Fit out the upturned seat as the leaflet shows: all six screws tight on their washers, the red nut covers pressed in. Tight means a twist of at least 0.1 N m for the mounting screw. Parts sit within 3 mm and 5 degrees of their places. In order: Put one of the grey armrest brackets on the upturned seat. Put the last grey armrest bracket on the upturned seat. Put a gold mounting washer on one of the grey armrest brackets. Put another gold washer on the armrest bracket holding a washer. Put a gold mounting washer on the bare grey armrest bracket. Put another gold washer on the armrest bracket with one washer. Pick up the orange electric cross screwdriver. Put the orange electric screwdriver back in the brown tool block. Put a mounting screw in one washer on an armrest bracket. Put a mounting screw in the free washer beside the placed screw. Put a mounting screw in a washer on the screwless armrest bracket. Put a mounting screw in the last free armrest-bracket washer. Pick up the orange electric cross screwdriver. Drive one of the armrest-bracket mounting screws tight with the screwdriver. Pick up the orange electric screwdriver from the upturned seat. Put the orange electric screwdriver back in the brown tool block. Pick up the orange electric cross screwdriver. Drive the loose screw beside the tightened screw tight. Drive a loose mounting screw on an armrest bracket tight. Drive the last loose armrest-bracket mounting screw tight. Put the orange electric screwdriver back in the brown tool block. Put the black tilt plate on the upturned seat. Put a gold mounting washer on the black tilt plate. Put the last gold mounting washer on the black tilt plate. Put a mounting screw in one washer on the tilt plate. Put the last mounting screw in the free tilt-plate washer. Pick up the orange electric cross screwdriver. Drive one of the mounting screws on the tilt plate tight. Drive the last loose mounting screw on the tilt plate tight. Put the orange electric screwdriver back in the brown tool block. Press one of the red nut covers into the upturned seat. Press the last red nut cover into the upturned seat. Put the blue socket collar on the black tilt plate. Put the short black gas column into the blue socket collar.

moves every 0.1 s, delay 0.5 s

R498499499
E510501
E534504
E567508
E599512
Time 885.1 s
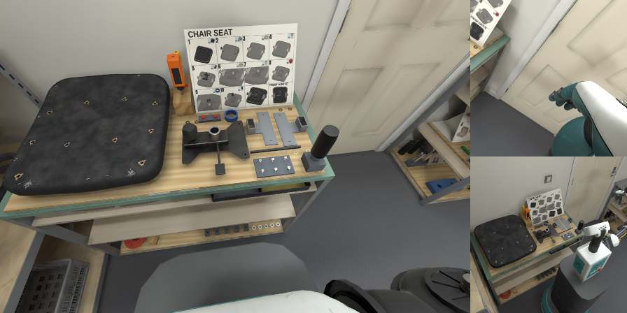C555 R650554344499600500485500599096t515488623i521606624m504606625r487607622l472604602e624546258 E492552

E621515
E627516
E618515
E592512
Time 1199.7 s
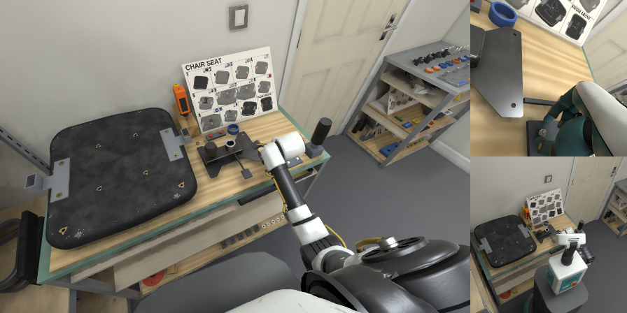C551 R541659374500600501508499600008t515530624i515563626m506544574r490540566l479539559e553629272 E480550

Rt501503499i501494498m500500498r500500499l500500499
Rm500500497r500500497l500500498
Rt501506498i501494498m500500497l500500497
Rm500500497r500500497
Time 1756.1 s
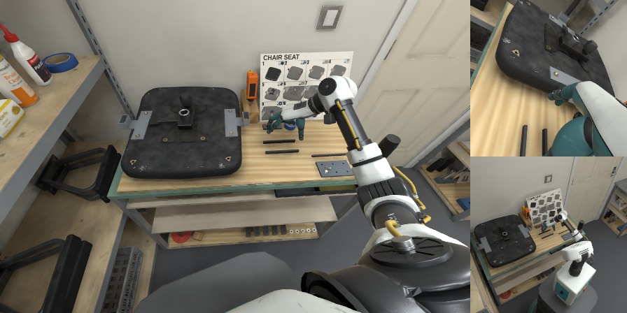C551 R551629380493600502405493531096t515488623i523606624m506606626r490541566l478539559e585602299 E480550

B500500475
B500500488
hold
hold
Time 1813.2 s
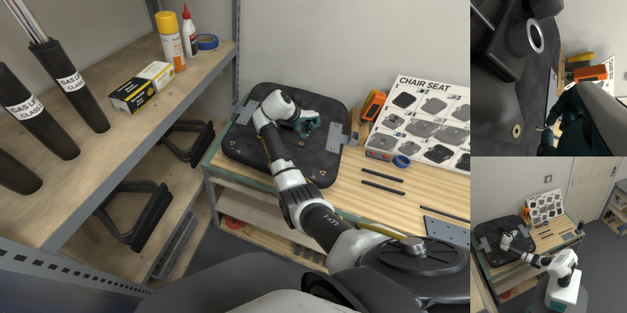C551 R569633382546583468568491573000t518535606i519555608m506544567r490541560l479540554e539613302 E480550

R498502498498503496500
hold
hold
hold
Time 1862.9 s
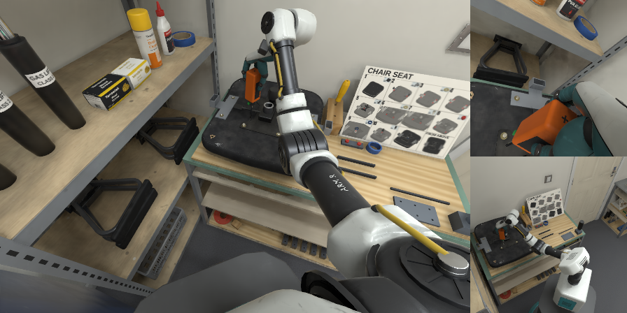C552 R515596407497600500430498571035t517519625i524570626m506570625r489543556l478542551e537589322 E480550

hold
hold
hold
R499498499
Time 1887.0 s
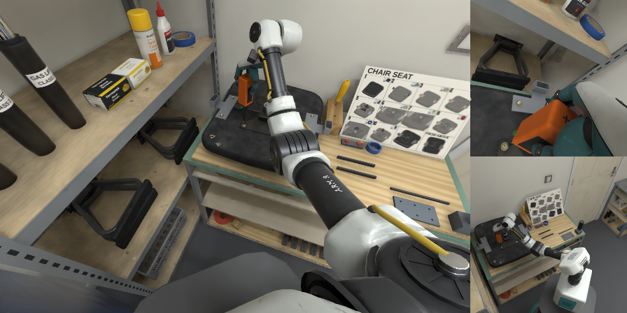C552 R510603410496600500430497572035t516520624i523571625m505570625r489543556l478542551e532589322 E480550

hold
hold
hold
hold
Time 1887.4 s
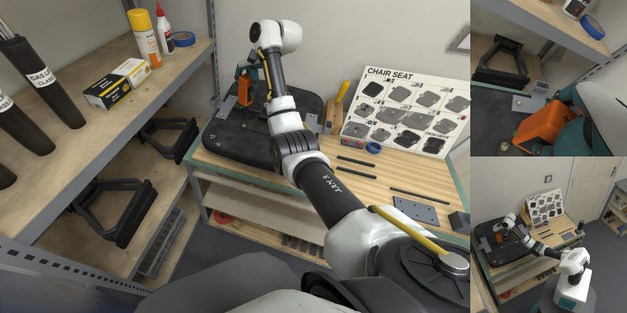C552 R510603410496600500430497572035t516520624i523571625m505570625r489543556l478542551e532589322 E480550

hold
hold
hold
hold
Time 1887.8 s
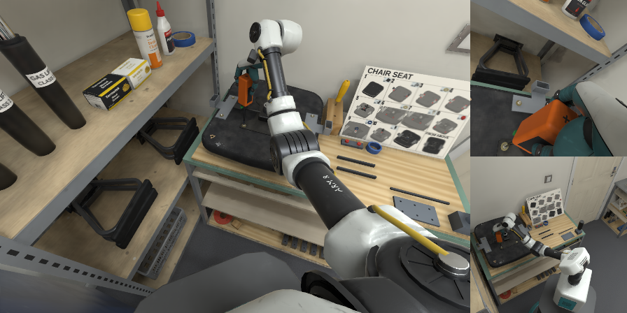C552 R510603410496600500430497572035t516520624i523571625m505570625r489543556l478542551e532589322 E480550

hold
hold
hold
hold
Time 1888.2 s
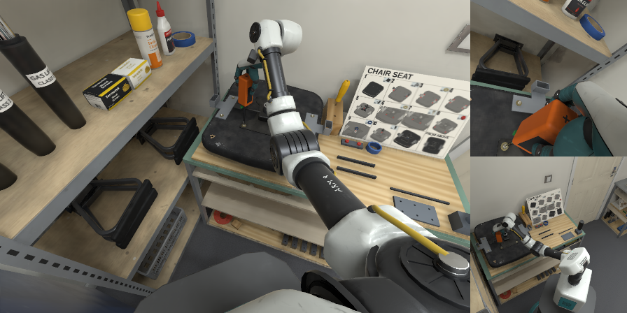C552 R510603410496600500430497572035t516520624i523571625m505570625r489543556l478542551e532589322 E480550

hold
hold
hold
hold
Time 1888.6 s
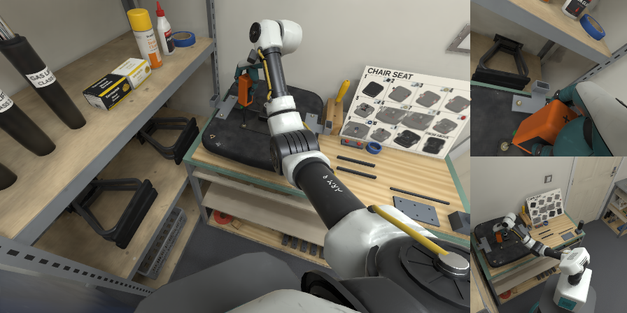C552 R510603410496600500430497572035t516520624i523571625m505570625r489543556l478542551e532589322 E480550

Rt503534489m500483493
hold
hold
hold
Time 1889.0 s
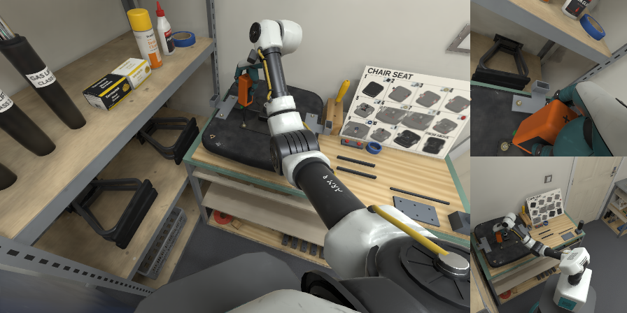C552 R510603410496600500430497572035t516520624i523571625m505570625r489543556l478542551e532589322 E480550

hold
hold
R500498498500501500500
hold
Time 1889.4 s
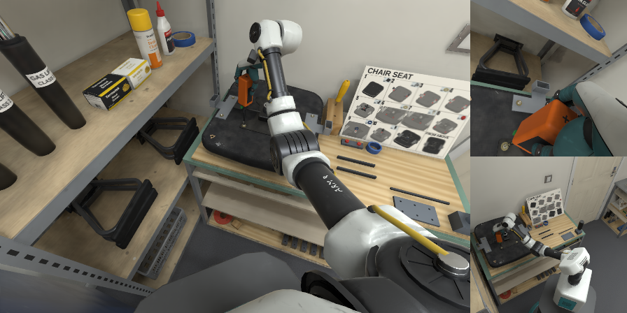C552 R510603410496600500430497572035t516520624i523570625m506570625r489543556l478542551e532589322 E480550

hold
hold
hold
hold
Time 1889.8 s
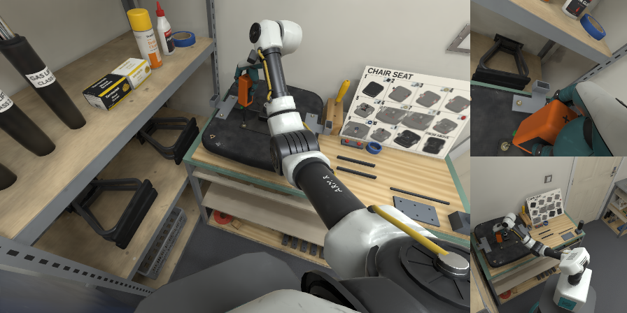C552 R510603410496600500430497571035t516520624i524570625m506571625r489543556l478542551e532589322 E480550

hold
hold
Rt505534489
hold
hold
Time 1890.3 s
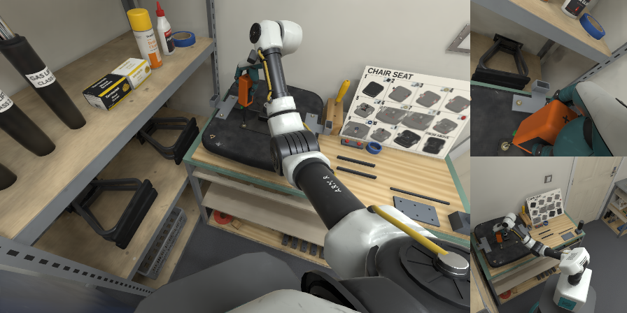C552 R510603410496600500431497572035t515520624i524570625m506571625r489543556l478542551e533590322 E480550

hold
hold
hold
R499498499
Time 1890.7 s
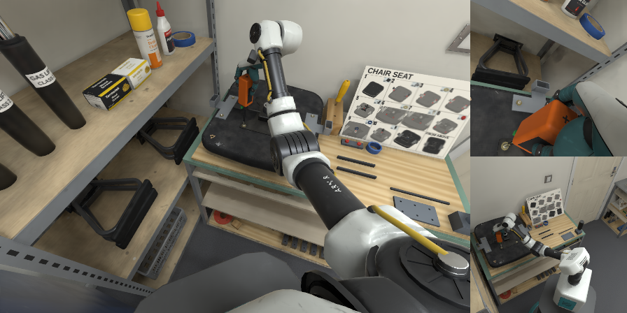C552 R510603410496600500431497572035t516520624i524570625m506571625r489543556l478542551e533590322 E480550

hold
hold
hold
hold
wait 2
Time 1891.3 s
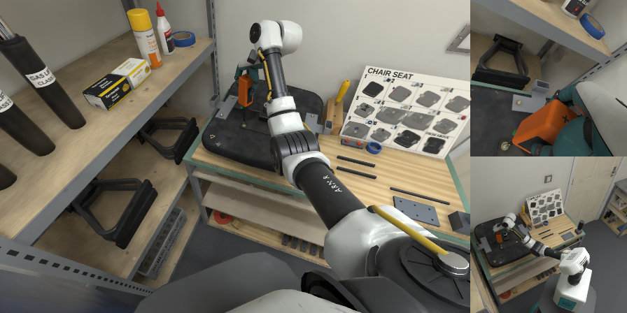C552 R510603410496600500431497572035t517520624i524570625m506570625r489543556l478542551e533589322 E480550

hold
hold
hold
R499499498
hold
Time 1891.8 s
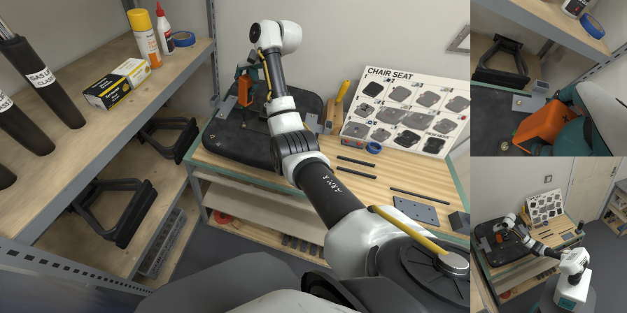C552 R510603410496600500431497572035t517520624i524571625m506570625r489543556l478542551e532589322 E480550

hold
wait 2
R499500499
hold
hold
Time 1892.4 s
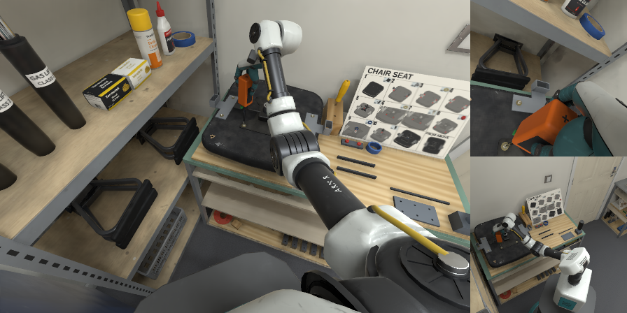C552 R510603410496600500431497572035t517520624i524571625m506570625r489543556l478542551e532589322 E480550

hold
hold
hold
hold
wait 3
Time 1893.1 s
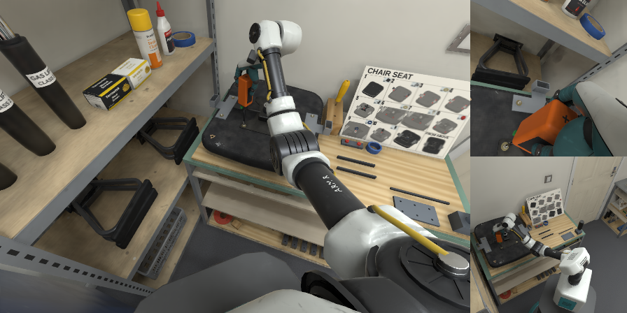C552 R510603410496600500431497572035t516520624i524570625m506571625r489543556l478542551e532589322 E480550

Rt509534489i498485496m498481492
hold
hold
Rt508535489m500483493
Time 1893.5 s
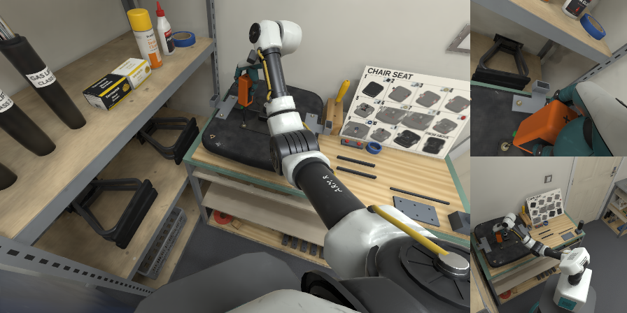C552 R510603410496600500430497572035t514520624i524570625m506571625r489543556l478542551e532589322 E480550

hold
R499499498
hold
hold
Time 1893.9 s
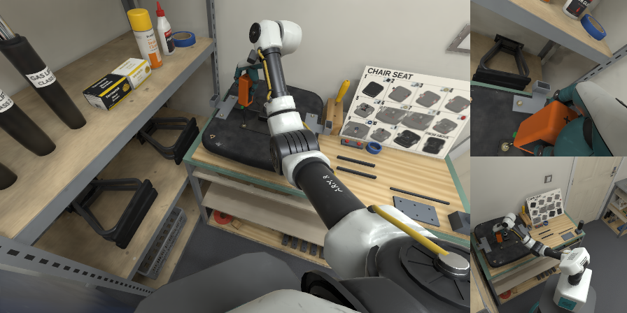C552 R510603410496600500430497571036t514520624i524570625m505571625r489543556l478542551e532589322 E480550

hold
hold
R500499499
hold
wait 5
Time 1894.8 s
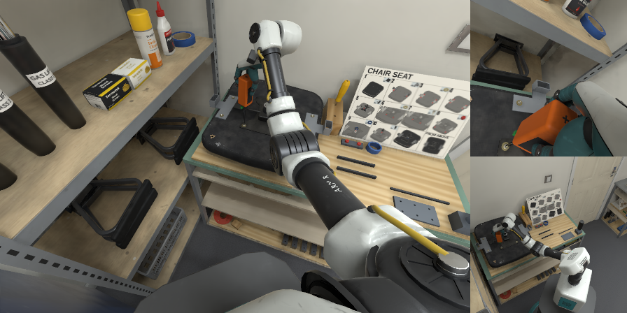C552 R510603410496600500430498572036t516519624i524570625m506571624r489543556l478542551e532589322 E480550

hold
hold
hold
hold
hold
Rt508535489i498484496m499483494
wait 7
R499499499500500500500t505535489
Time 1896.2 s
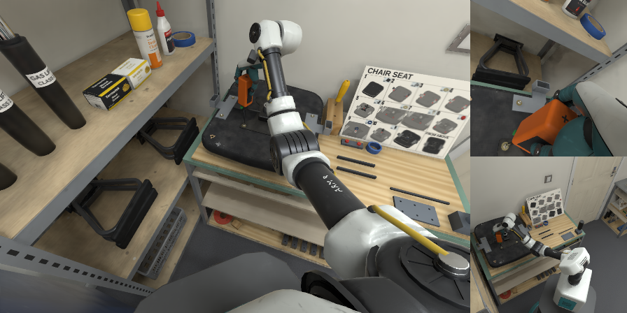C552 R510603410496600500430497572036t518519624i524570625m505570625r489543556l478542551e532589322 E480550

R499498499
R499498499500499500500
R499497498501498500500
R500497498501497500500
R500497498500497500500
R500496499t504534489
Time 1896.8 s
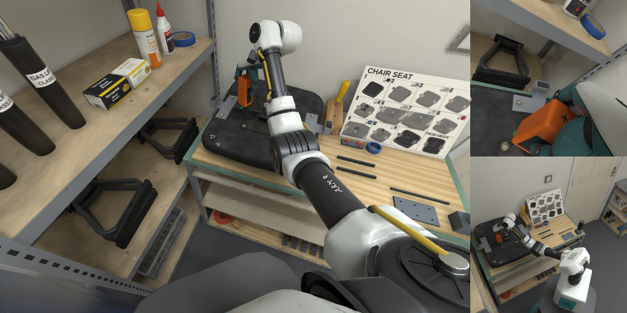C552 R510603410496600500430497571036t518519624i524570626m505570625r489543556l478542551e532589322 E480550

R500496499500499500500
R500494499
R499493498
R499491498
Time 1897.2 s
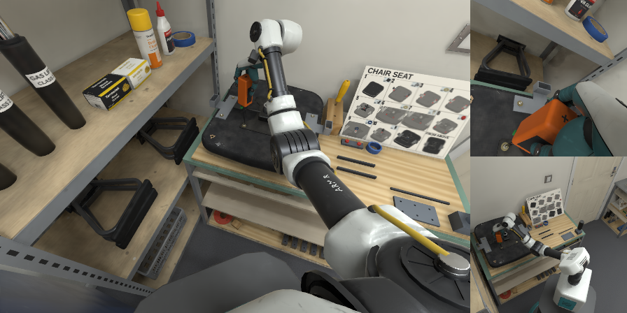C552 R510603410497600500428497569036t518520624i524571626m505570625r489543556l478542551e533589322 E480550

R499488498
R499485498
R499481498
R499482497t501534489i499482495m500484494
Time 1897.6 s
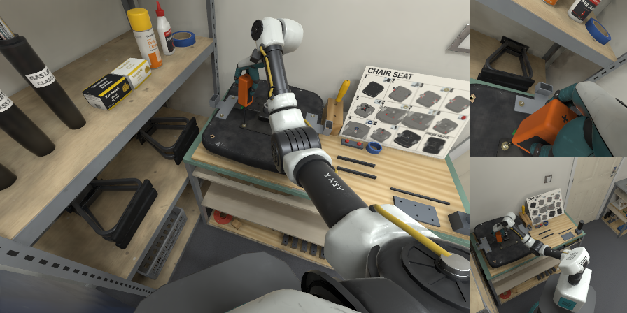C552 R510603410497600499426498567036t518520624i524571626m505570625r489543556l478542551e533588323 E480550

R499488498
R499492499
hold
hold
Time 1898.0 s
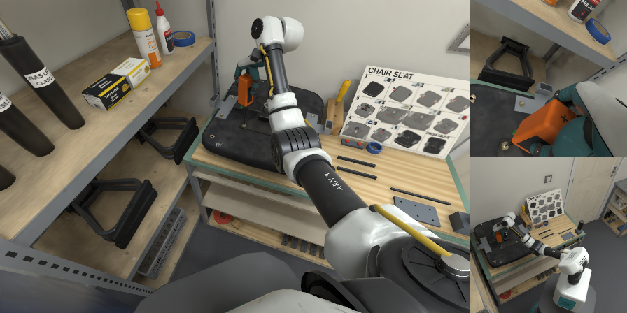C552 R510601409496600500426497567036t519520624i524571626m505570625r489543556l478542551e533587322 E480550

hold
Rt500535489i498483495
hold
R500497498
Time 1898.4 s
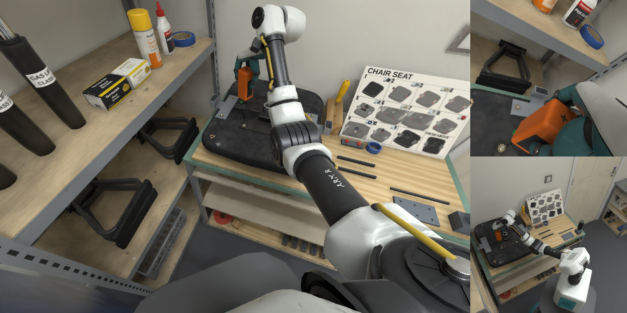C552 R510596410496600500426497567035t519519624i525571626m506570625r489543556l478542551e532584324 E480550

R506495498500503500500
R513493496500507500500
R523489495501511500500
R529487494501513500500
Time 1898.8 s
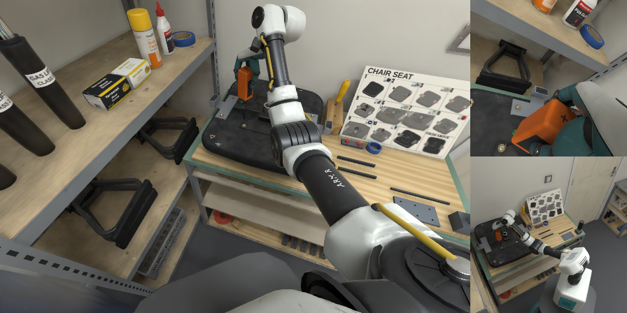C552 R510596410497600500426498568035t518519624i525571626m506570625r489543556l478542551e532584324 E480550

R534486494500515500500
R535487494500516501500
R536488497500517501500
R537489499500517500500
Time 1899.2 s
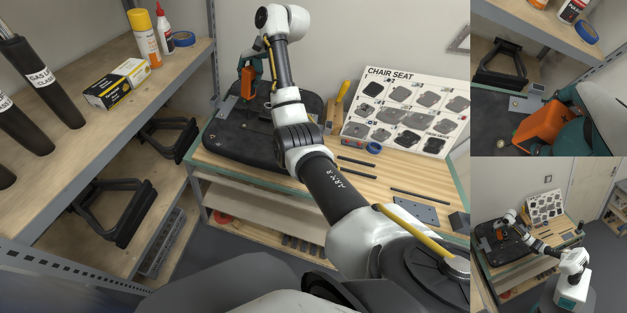C552 R514595409496600500431497572036t518519624i525570626m506570625r489543556l478542551e534585324 E480550

R538492502500517500500
R539493505500517500500
R541495508500517500500
R541495510500516500500
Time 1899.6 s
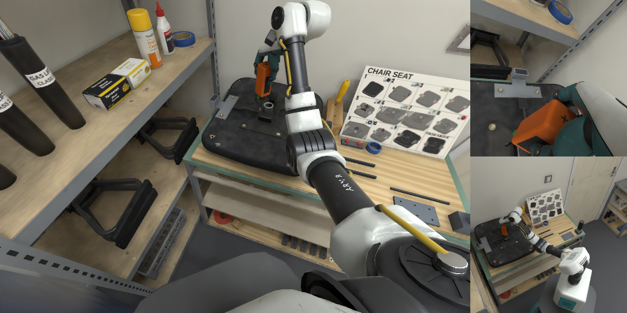C552 R528590408496600502448496585036t518519624i525570626m506570625r489543556l478542551e542589322 E480550

R541497511500516499500
R541497512500516499500
R540498513500516500500t500535489
R539497513501516500500
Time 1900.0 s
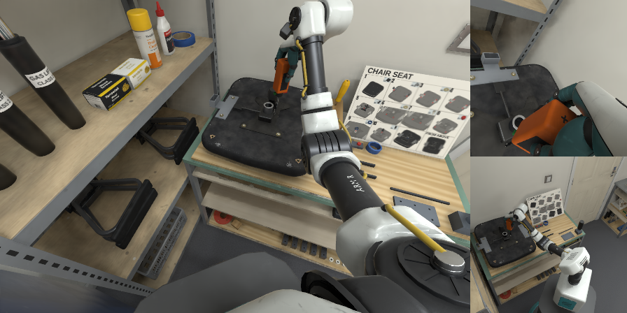C552 R544588409496600502470496595036t517519624i525570626m506570625r489543556l478542551e550589321 E480550

R535497510501515500500
R530497508501513499500
R523497505500510499500
R516497503500507499500
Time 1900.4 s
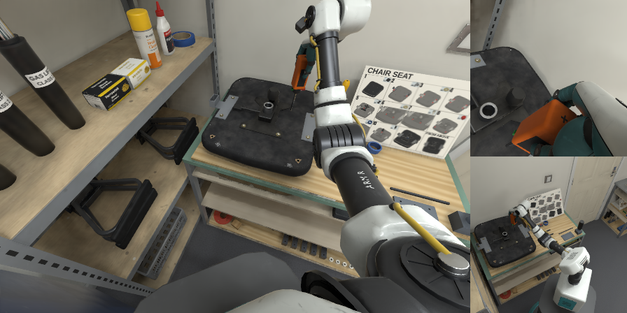C552 R561588414497600503492497600036t517519624i525570625m506570625r489543556l478542551e556584322 E480550

R509497500
hold
Rt503535489
hold
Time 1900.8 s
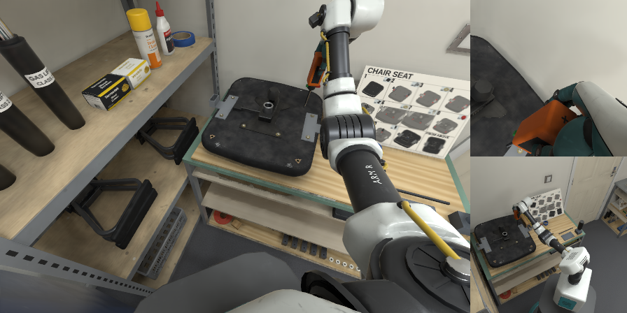C552 R576588419497600504512497599036t516519624i525570625m506570625r489543556l478542551e558579324 E480550

hold
B502496496
B509486487
B517473475
